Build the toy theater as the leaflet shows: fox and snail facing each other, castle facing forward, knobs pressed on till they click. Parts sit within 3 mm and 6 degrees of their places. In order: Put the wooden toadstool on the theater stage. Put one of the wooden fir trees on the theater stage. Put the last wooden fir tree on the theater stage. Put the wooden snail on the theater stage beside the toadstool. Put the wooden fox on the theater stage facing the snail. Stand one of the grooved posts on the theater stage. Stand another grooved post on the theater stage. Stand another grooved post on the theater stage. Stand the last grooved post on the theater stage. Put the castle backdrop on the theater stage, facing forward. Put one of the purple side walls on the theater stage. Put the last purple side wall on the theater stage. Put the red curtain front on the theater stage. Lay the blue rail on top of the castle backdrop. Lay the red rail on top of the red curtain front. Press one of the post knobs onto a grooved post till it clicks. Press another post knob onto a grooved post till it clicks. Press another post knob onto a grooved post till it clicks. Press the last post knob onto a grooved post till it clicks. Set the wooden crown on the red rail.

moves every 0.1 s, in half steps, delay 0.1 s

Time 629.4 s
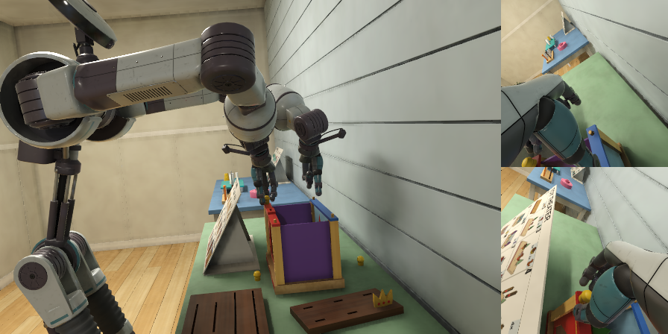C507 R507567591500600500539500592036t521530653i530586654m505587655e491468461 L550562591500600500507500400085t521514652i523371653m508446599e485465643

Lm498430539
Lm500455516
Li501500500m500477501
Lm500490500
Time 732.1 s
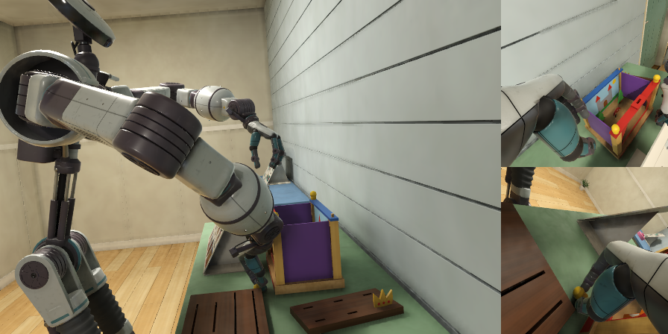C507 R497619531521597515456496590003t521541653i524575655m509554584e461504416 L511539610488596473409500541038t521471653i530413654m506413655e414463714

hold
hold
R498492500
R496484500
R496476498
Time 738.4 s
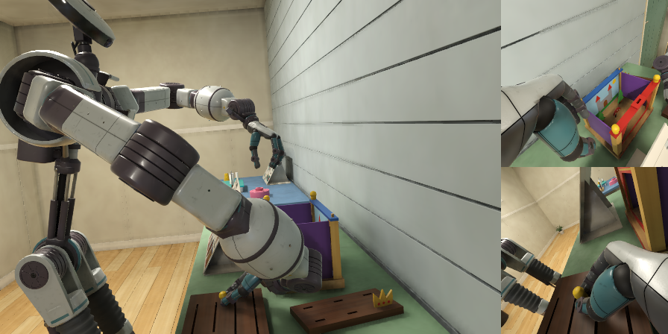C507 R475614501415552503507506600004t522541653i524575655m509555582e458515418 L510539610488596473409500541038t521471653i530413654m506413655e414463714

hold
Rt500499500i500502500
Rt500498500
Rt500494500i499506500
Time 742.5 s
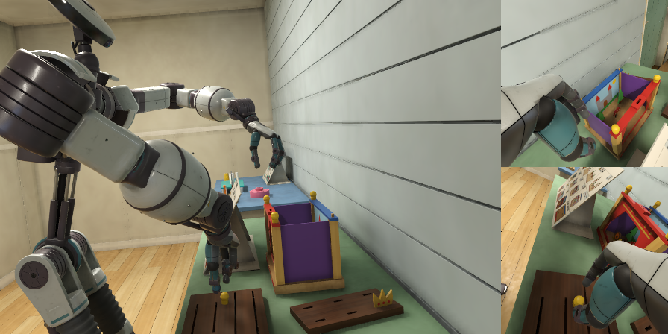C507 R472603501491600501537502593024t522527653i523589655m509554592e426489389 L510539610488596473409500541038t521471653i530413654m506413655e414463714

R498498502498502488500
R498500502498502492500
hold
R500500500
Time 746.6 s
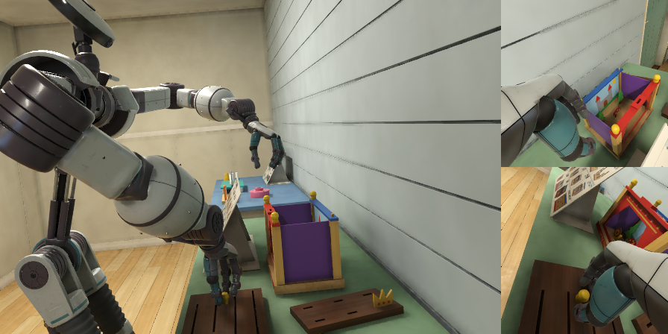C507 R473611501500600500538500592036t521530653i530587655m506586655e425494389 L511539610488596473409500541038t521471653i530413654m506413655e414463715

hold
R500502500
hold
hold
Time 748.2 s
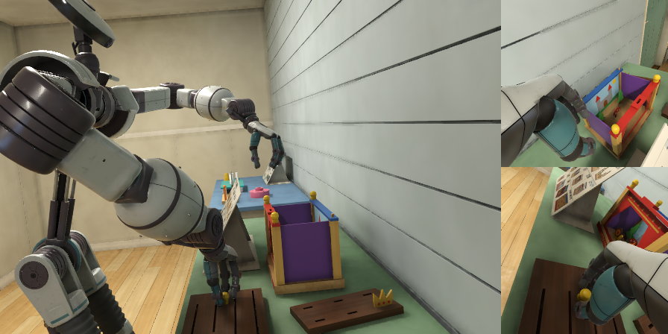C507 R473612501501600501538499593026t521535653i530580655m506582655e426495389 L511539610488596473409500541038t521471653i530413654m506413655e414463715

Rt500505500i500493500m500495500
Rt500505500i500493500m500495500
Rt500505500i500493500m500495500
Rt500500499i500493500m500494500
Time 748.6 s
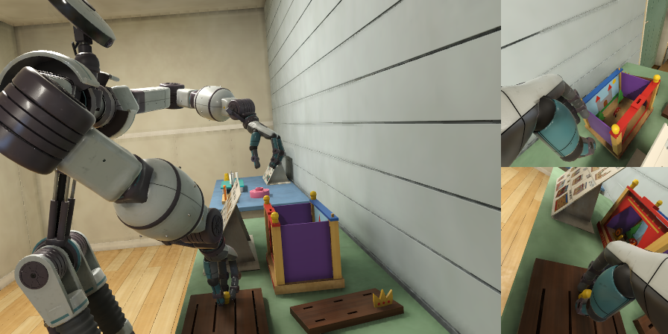C507 R473612501501600501538499593013t522540654i530572655m506576655e426495389 L511539610488596473409500541038t521471653i530413654m506413655e414463715

Rt500499500i500493499m500498500
Rt500504499i500497498m500500499
Rt500509498i500498498m500500499
Ri500499499
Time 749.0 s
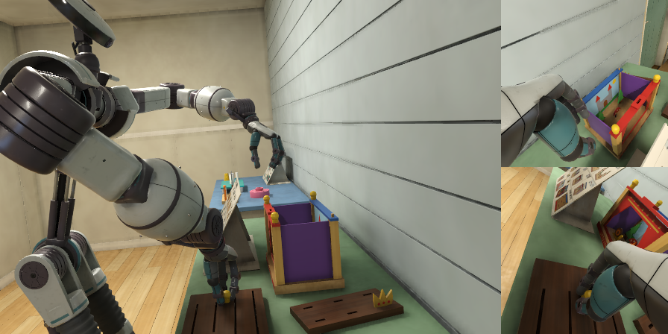C507 R473612501501600501538499593008t522541653i530565654m506574655e426495389 L511539610488596473409500541038t521471653i530413654m506413655e414463715

Rt500505499i500498500m500497499
Ri500497499
hold
Rm500496498
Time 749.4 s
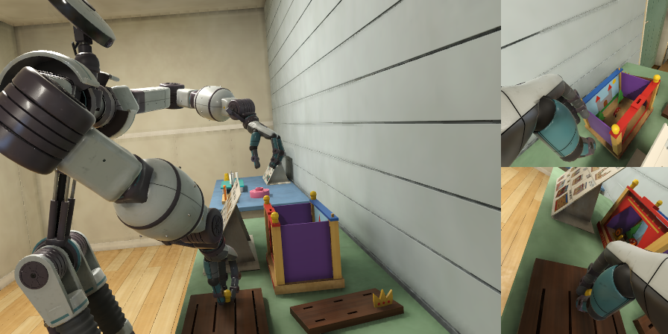C507 R473612501501600501538499593005t522544653i530564653m506574655e426495389 L511539610488596473409500541038t521471653i530413654m506413655e414463715

Rt500504499
hold
hold
hold
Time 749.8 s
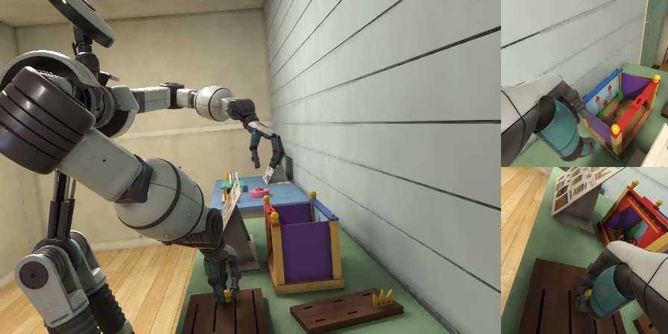C507 R473612501501600501538499593004t522544653i530563653m505574654e426495389 L511539610488596473409500541038t521471653i530413654m506413655e414463715

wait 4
Rt499504499i500501501
hold
hold
hold
Ri500499499
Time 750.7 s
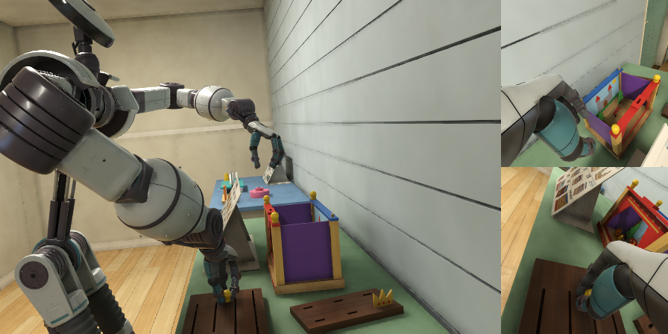C507 R473612501501600501538499593004t522544653i530564654m505574654e426495389 L511539610488596473409500541038t521471653i530413654m506413655e414463715

hold
hold
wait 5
Rt498504499m501496499
hold
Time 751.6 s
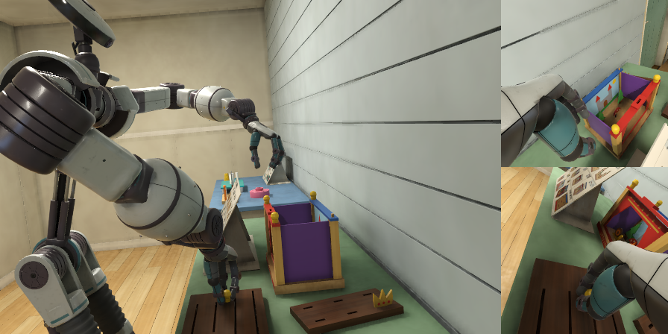C507 R473612501501600501538499593004t522544653i530563653m505574654e426495389 L511539610488596473409500541038t521471653i530413654m506413655e414463715

hold
hold
hold
hold
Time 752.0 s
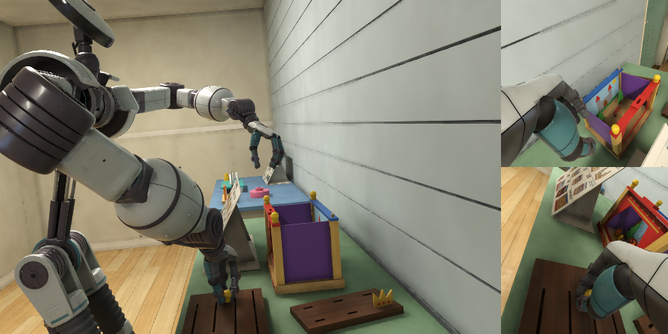C507 R473612501501600501538499593004t522544653i530563653m506574655e426495389 L511539610488596473409500541038t521471653i530413654m506413655e414463715

hold
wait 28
R502492500
R502480500
R504468500
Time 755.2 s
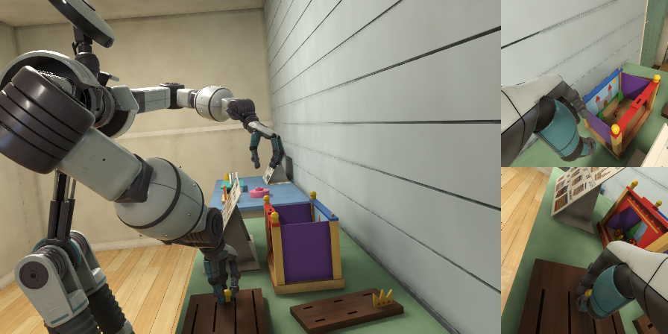C507 R473611501501600501538499593004t522544653i530563653m506574655e426495389 L511539610488596473409500541038t521471653i530413654m506413655e414463715

R504462500e494476494
R508454500
R512446502
R522442503
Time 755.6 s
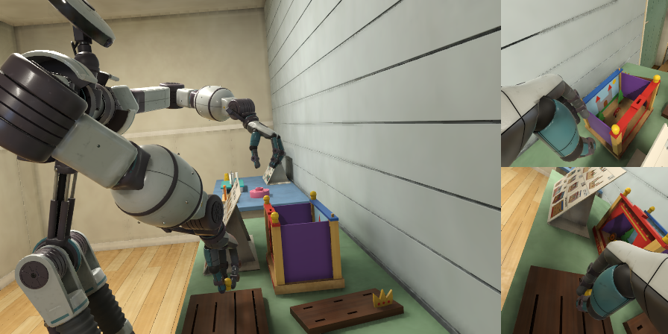C507 R474603501501600501538499593004t522544653i530563653m506574655e424490388 L511539610488596473409500541038t521471653i530413654m506413655e414463714

R534440503
R546442501
R554448499
R556452499498502502500
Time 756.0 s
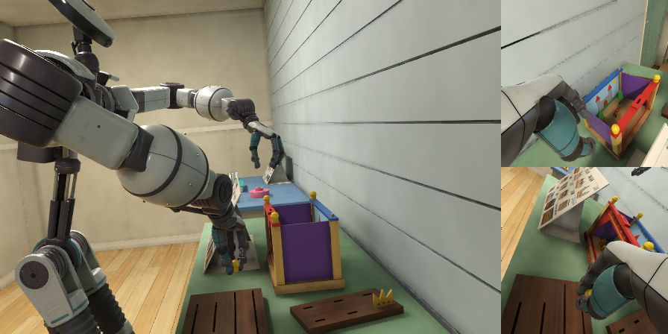C507 R481591501501600501538499593004t522544653i530563653m506574655e423486387 L510539610488596473409500541038t521471653i530413654m506413655e414463714

R556454499e522478509
R556454499
R558456499
R560458499
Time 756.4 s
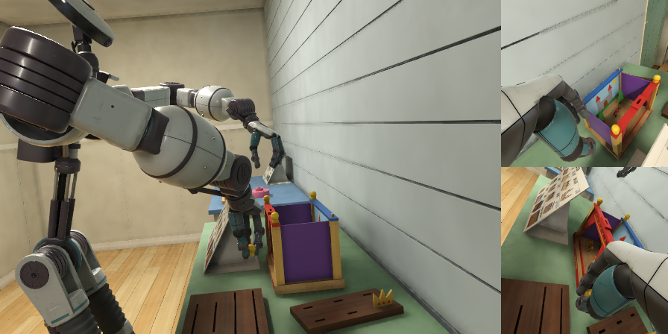C507 R493582500500600500539500592004t522544653i530563653m506574655e427481389 L511539610488596473409500541038t521471653i530413654m506413655e414462714

R564456498
R562454499e528480513
R560456499
R558458503
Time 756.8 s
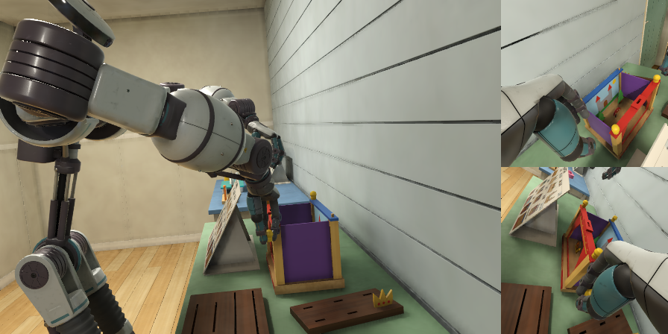C507 R505573500500600500539500592004t522544653i530563653m506574655e432479391 L511539610488596473409500541038t521471653i530413654m506413655e414463714

R558458507
R562464511
R566468514e543486527
R568472518
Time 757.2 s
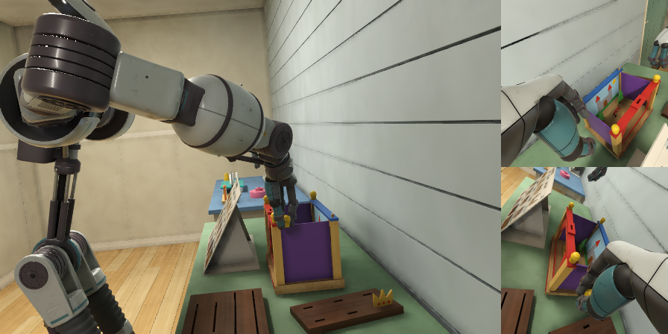C507 R517565502500600500539500592004t522544653i530563653m506574655e438476394 L510539610488596473409500541038t521471653i530413654m506413655e414463715

R570474520498500498500
R566480520
R565480520e545492535
R559482523
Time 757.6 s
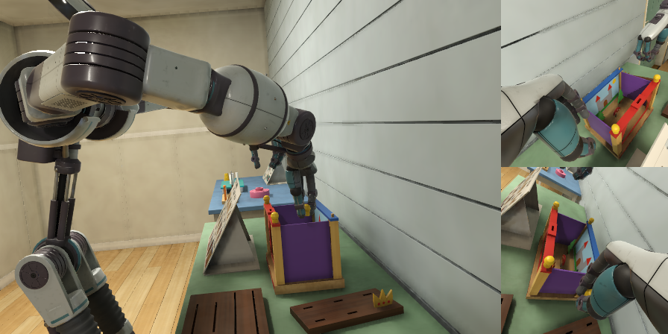C507 R531560505500600499539501592004t522544653i530563653m506574655e448474401 L511539610488596473409500541038t521471653i530413654m506413655e414463714

R553486527
R545492531
R541496533
R537496533e535496531
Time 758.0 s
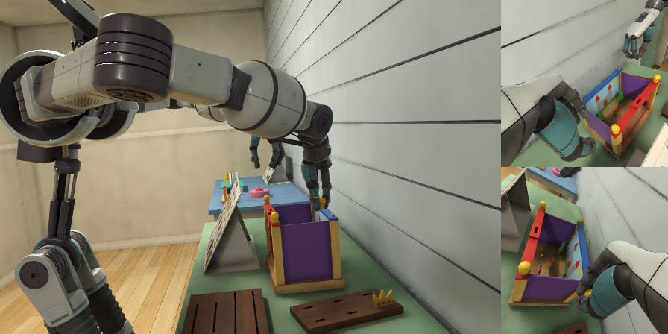C507 R541558511500600499539501592004t522544653i530563653m506574655e456474408 L510539610488596473409500541038t521471653i530413654m506413655e414463714

R531500531
R525500527
R519500526
R515500522
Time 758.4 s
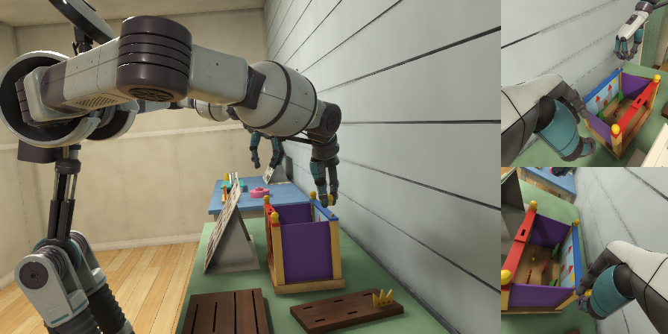C507 R547557517500600499539501592004t522544653i530563653m506574655e463474414 L511539610488596473409500541038t521471653i530413654m506413655e414463715

R512502518
hold
R504500504
hold
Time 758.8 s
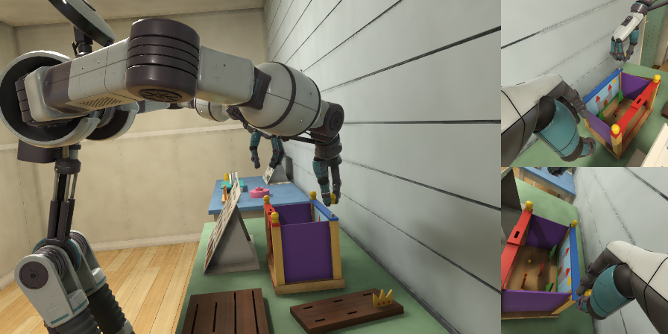C507 R549558520500600499539501592004t522544653i530563653m506574655e466474417 L511539610488596473409500541038t521471653i530413654m506413655e414463715

hold
hold
R500502504
R502506510
R504510514e508498512
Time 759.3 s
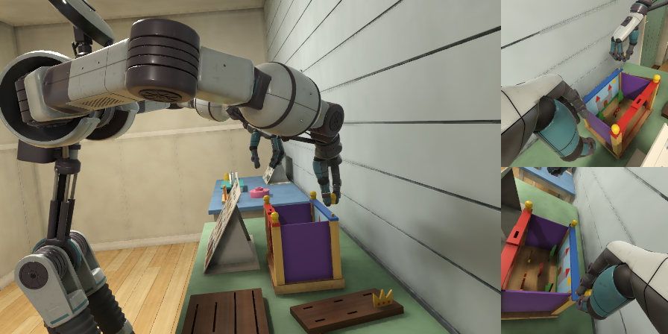C507 R549558520500600499539500592004t522544653i530563653m506574655e466474417 L510539610488596473409500541038t521471653i530413654m506413655e414463715

R504510516
R504510516
R502516516
R502516516
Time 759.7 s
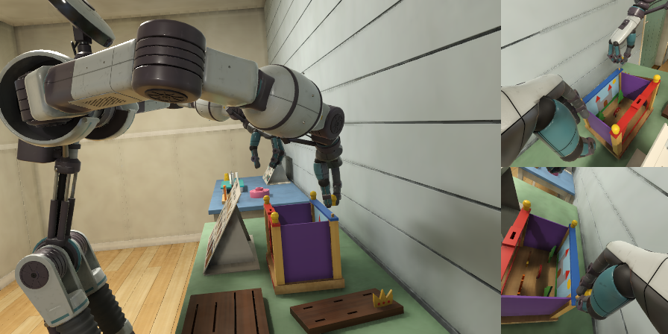C507 R550560524500600499539501592004t522544653i530563653m506574655e468474420 L510539610488596473409500541038t521471653i530413654m506413655e414463714

R504512514
R502512510
R500512504
R498510502
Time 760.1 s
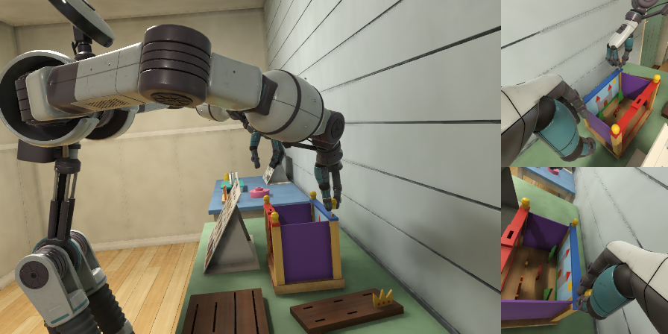C507 R551563526500600499539501592004t522544653i530563653m506574655e470476422 L511539610488596473409500541038t521471653i530413654m506413655e414463714

R500508502
R500504502
hold
hold
hold
